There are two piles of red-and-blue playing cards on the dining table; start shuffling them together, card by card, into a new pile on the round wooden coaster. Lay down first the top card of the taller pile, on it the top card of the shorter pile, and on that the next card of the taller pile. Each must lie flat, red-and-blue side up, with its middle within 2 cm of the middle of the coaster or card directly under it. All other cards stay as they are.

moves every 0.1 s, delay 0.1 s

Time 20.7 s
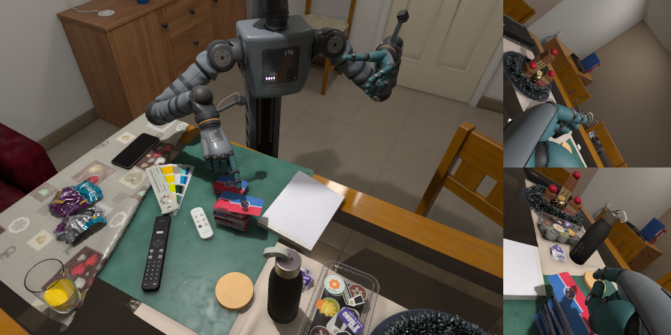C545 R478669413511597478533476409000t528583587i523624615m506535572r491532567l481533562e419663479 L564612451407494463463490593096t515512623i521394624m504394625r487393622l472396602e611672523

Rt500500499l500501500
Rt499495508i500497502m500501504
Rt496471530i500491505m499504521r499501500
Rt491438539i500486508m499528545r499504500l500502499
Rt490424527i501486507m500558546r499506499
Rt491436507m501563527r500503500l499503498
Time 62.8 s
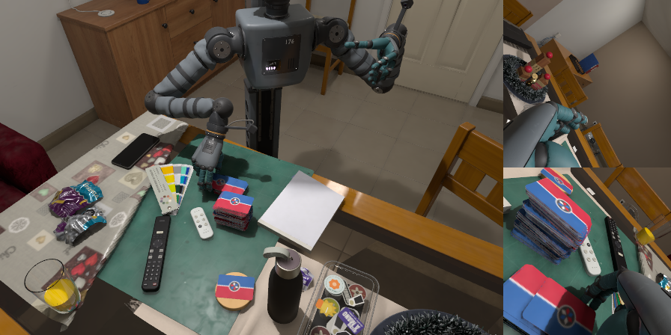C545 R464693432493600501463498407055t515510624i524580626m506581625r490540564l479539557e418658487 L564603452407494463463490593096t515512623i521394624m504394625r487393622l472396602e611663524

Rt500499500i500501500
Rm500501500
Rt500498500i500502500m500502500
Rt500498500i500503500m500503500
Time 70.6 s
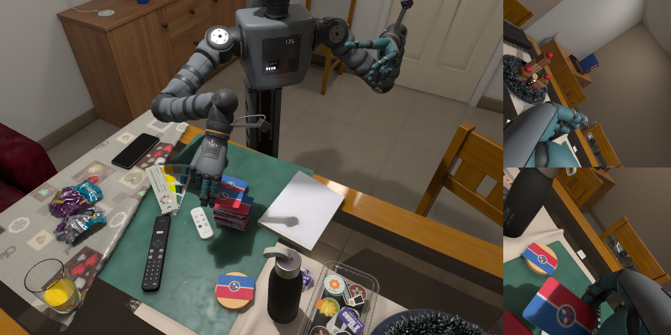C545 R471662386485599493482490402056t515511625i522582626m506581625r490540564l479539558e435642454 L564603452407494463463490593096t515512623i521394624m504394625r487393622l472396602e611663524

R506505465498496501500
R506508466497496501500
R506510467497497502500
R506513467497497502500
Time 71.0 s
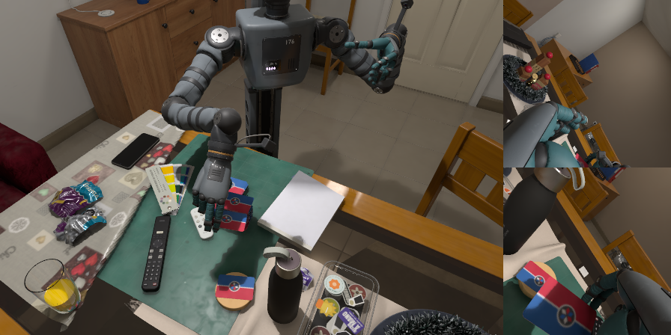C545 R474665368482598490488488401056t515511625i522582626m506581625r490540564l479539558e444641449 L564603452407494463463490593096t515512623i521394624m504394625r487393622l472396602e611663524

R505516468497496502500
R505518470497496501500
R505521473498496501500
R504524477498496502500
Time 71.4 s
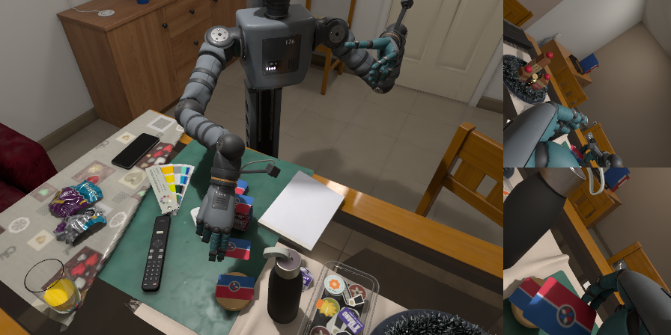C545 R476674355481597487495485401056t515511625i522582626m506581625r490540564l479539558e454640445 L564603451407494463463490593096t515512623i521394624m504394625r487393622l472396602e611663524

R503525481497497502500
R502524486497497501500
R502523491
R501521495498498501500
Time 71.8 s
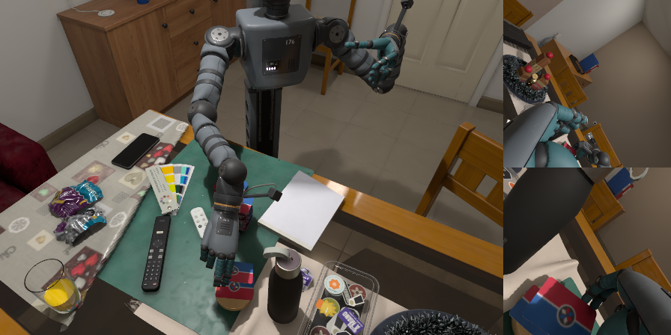C545 R477683349480597484498483401056t515511625i522582626m506581625r490540564l479539558e462641444 L564603452407494463463490593096t515512623i521394624m504394625r487393622l472396602e611663524

R500517498
R500515501499499500500
R500511502499499500500
R499507502
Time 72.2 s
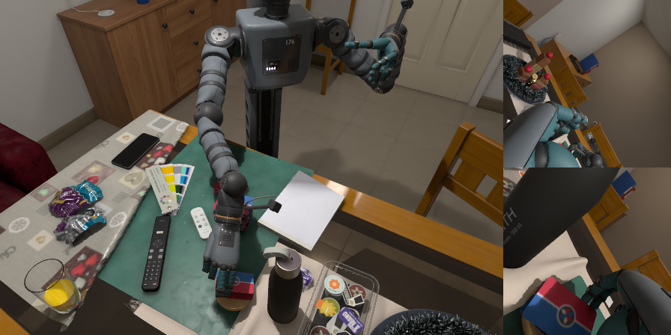C545 R478690348479596482501481402056t515511625i522582626m506581625r490540564l479539558e465643444 L564603452407494463463490593096t515512623i521394624m504394625r487393622l472396602e611663524

R499504502
R500501502
R500499502500499500500
hold
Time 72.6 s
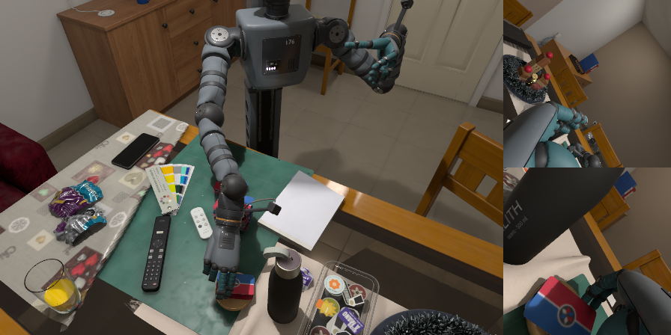C545 R478691348479596482501481402056t515511625i522582626m506581625r490540564l479539558e465643444 L564603452407494463463490593096t515512623i521394624m504394625r487393622l472396602e611663524

hold
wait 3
R499498503
hold
hold
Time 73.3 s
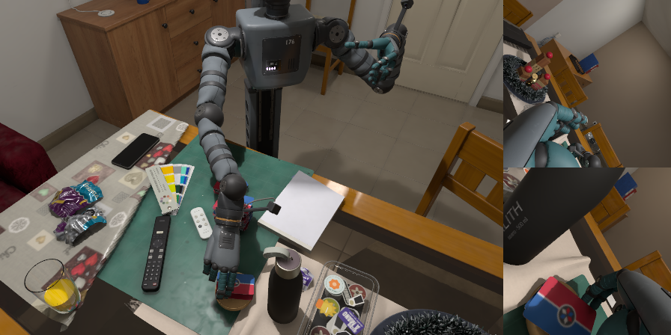C545 R478691348479596481502481402056t515511625i522582626m506581625r490540564l479539558e464643444 L564603452407494463463490593096t515512623i521394624m504394625r487393622l472396602e611663524

hold
Rt500501500m500499500
Rt500499500m500499500
Ri500501500m500501500
Rt500498500i500502500m500502500
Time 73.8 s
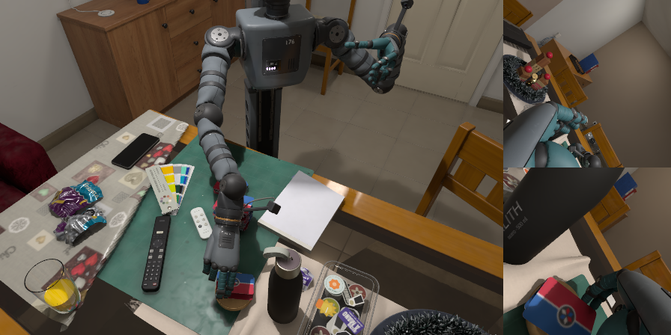C545 R478691348479596482501481402057t515510625i522582626m506582625r490540564l479539558e464643444 L564603452407494463463490593096t515512623i521394624m504394625r487393622l472396602e611663524

Rt500498500i500503500m500503500
Rt500497500i500504500m500503500
Rt500496500i500504500m500505500r500500501l500500501
Ri501503500r500500502
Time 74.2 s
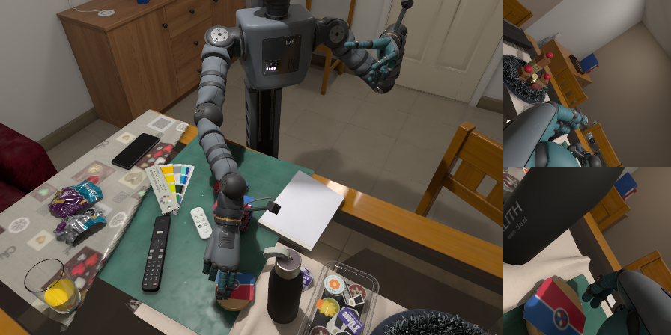C545 R478691348479596481501481402064t515507625i523586626m506586625r490540564l479539558e464643444 L564603452407494463463490593096t515512623i521394624m504394625r487393622l472396602e611663524

Rm500503500l500500501
Rl500500501
Ri500501500
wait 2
R499492502
R499484503
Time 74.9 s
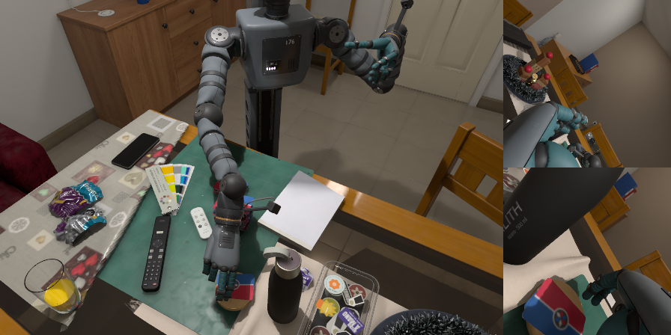C545 R478690348479596482502481402068t515505625i523588626m506588625r490540566l478539559e464643444 L564603451407494463463490593096t515512623i521394624m504394625r487393622l472396602e611663524

R499477506
R499473510
R499470517
R499470522
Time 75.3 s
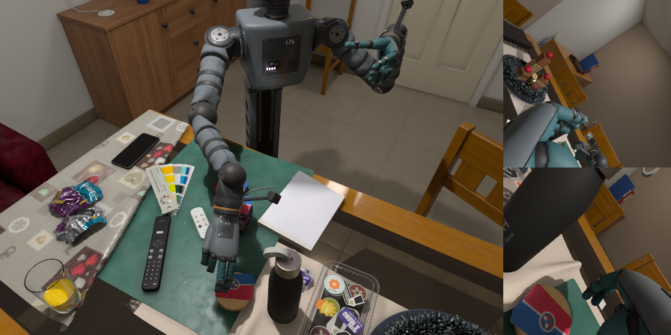C545 R477680350479596481502481402069t515505625i523588626m506589625r490540566l478539559e457642445 L564603452407494463464490593096t515512623i521394624m504394625r487393622l472396602e611663524

R499480516
R499494507
hold
hold
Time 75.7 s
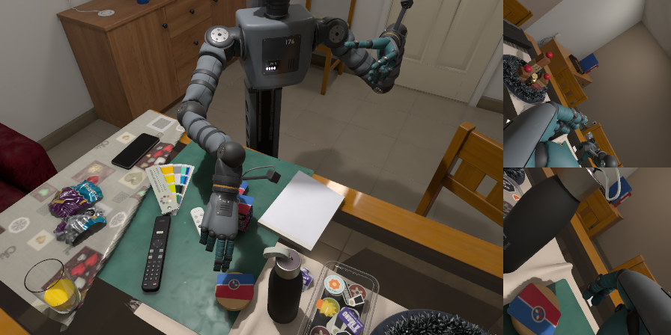C545 R477673356479596481502481402069t515505625i523588626m506589625r490540566l478539559e453643446 L564603452407494463464490593096t515512623i521394624m504394625r487393622l472396602e611663524

R500499501
hold
R500499501
R500499500
hold
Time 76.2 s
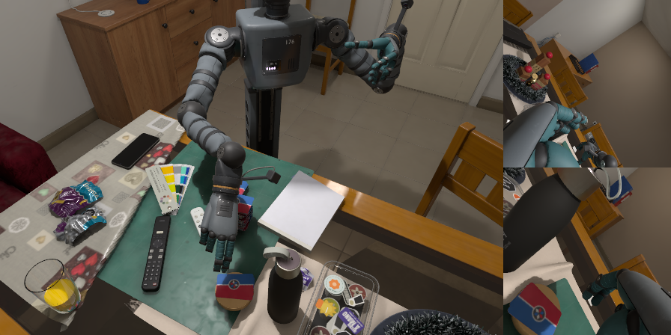C545 R477673355479596482501481402069t515505625i523588626m506589625r490540566l478539559e453642446 L564603452407494463463490593096t515512623i521394624m504394625r487393622l472396602e611663524

hold
hold
Rt507514500i497502501m498489500r500495499l502497500
Rt506524501i499515497m497493503
Rt505529498i499515497m498485497r500495500l502497501
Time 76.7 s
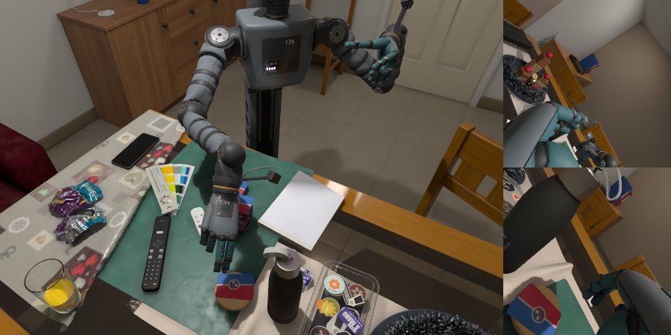C545 R477673355479596481502481402059t519512625i522591626m505583626r490537565l479538559e453642446 L564603452407494463463490593096t515512623i521394624m504394625r487393622l472396602e611663524

Rt503534490i501515496m500485496r500496502l501498502
Rt504534485i501515495m501486496l501498502
Rt504531481i501514494m501487494l501498502
Rt504527478i501511495m500487494l501499501
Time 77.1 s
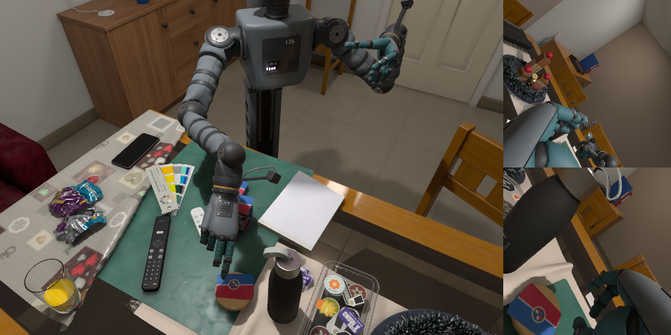C545 R477673355479596482502481402020t524554614i522612621m504566622r491533567l480534561e453642446 L564603452407494463463490593096t515512623i521394624m504394625r487393622l472396602e611663524

Rt503521480i500506497m500487493
Rt503516484i500503499m500488493
Rt502509490i500503499m501489492
Ri500503499m501490491
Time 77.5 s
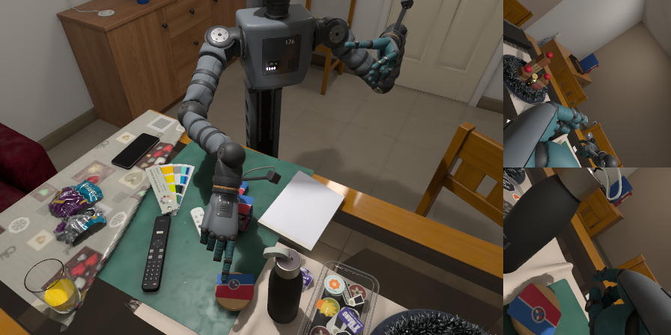C545 R477673355479596482502481402000t528581591i523621616m504549613r491533568l480534562e453642446 L564603452407494463463490593096t515512623i521394624m504394625r487393622l472396602e611663524

Ri500502499m501490491
R499499504m502491490
R496496518499495498500m500492490
R492494534498489496500m500493489e457509520
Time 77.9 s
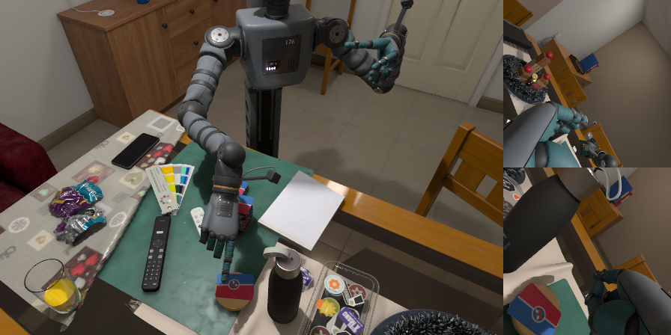C545 R477673357480596481503481402000t529583587i523624615m506536600r491533568l480534562e449644448 L564603451407494463463490593096t515512623i521394624m504394625r487393622l472396602e611663524

R489494544498486495500m499494489
R488496548499485494500m500496491
R489498549499485494500m500499493
R490499549499485494500m500501495
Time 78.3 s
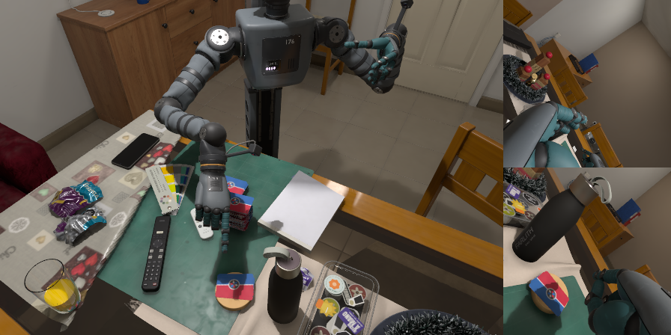C545 R473671375492596474521477405000t529583587i523624615m506529587r491533568l480534562e426645463 L564603452407494463464490593096t515512623i521394624m504394625r487393622l472396602e611663524

R490499548499485494500m500501496
R489500549499485494500m500501496
R489501549499485494500m500502496
R490502547498485494500m500502496
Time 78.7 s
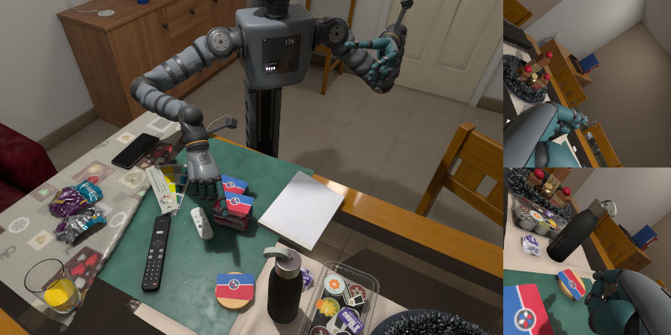C545 R469671396506596471540471413000t529583587i523624615m506531581r491533568l480534562e408631483 L564603452407494463464490593096t515512623i521394624m504394625r487393622l472396602e611663524

R492505544499485494500m500502496e486435532
R493508538500487494500m500502496e497451521
R495505522499493496500m500502496e501474510
R499503509m500502496e500492503
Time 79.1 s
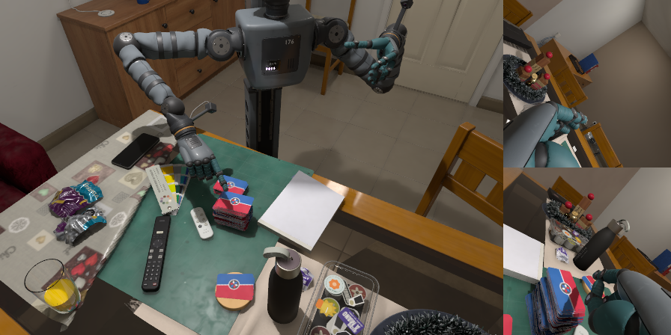C545 R465673414519594471554465424000t529583587i523624615m506534575r491533568l480534562e405609493 L564603452407494463463490593096t515512623i521394624m504394625r487393622l472396602e612663523

Re500501500
hold
hold
hold
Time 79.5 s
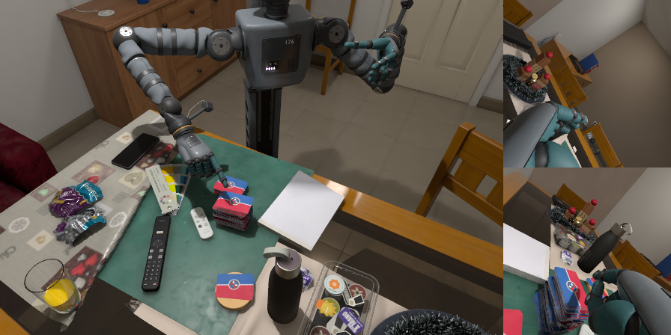C545 R466674414520594472554465424000t529583587i523624615m506535572r491533568l480534562e405609493 L564603451407494463463490593096t515512623i521394624m504394625r487393622l472396602e612663523

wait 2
R500500502
hold
R501500502
hold
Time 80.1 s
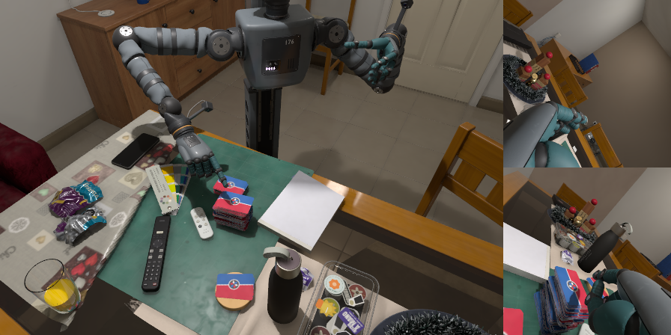C545 R465674414520594472554466423000t529583587i523624615m506535572r491533568l480534562e405609493 L564603452407494463463490593096t515512623i521394624m504394625r487393622l472396602e612663523

hold
R503503504501504500500
R506506505501507500500
R508506505500508500500
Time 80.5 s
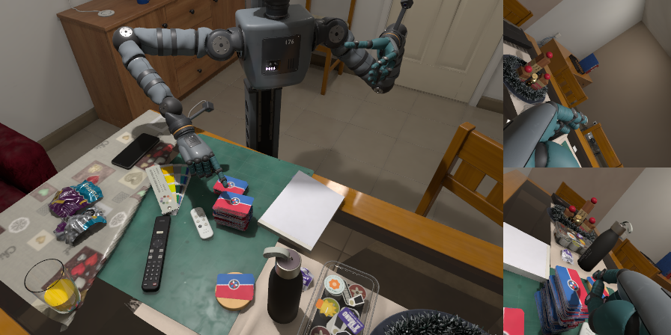C545 R466675415519594472551466421000t529583587i523624615m506535572r491533568l480534562e404613494 L564603451407494463463490593096t515512623i521394624m504394625r487393622l472396602e612663523

R508508506499509500500
R509511506499512500500
R510514506500516500500
R508515505500516500500
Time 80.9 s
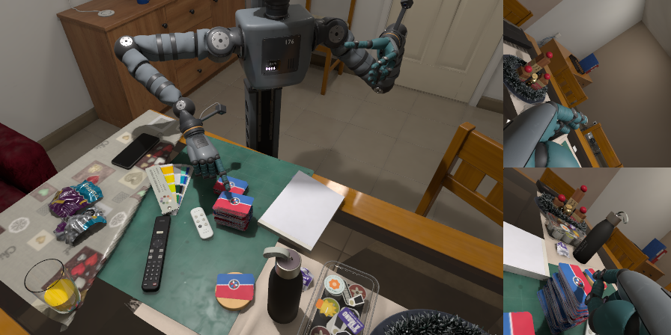C545 R470679417513594469537466414000t529583587i523624615m506535572r491533568l480534562e404619490 L564603452407494463463490593096t515512623i521394624m504394625r487393622l472396602e612663523

R505515504500514500500
R502511502500509500500
R500506501
R499504501
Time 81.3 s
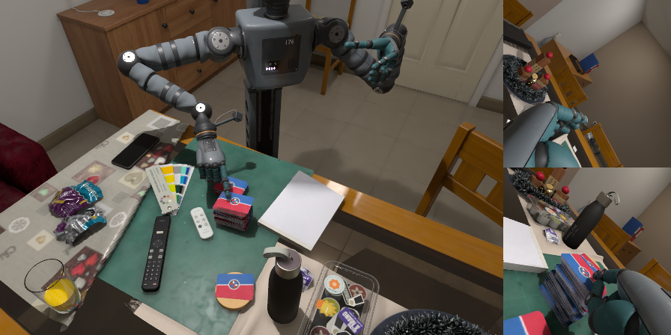C545 R472685418508594467522466409000t529583587i523624615m506535572r491533568l480534562e406625486 L564603451407494463463490593096t515512623i521394624m504394625r487393622l472396602e612663523

hold
hold
R500499501
hold
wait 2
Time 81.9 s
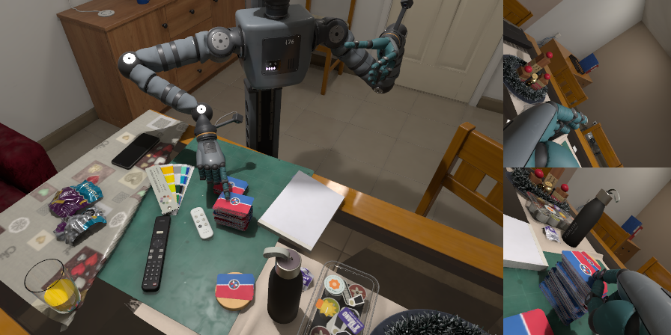C545 R471685418508594467522466409000t529583587i523624615m506535572r491533568l480534562e406625486 L564603452407494463463490593096t515512623i521394624m504394625r487393622l472396602e612663523

R500499500
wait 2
R500500501
hold
R500501501
hold
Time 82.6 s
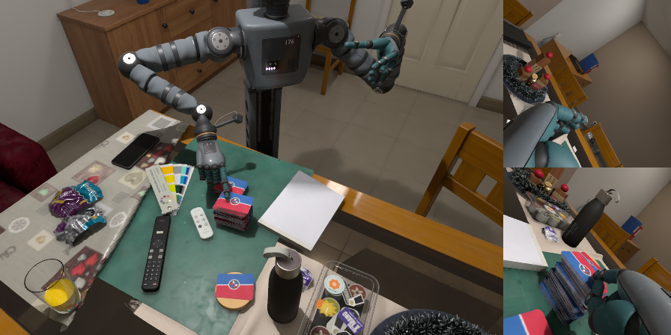C545 R471686418508594467522466409000t529583587i523624615m506535572r491533568l480534562e406625486 L564603452407494463463490593096t515512623i521394624m504394625r487393622l472396602e612663523

hold
hold
R500500502
hold
R500500501
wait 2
R500500501
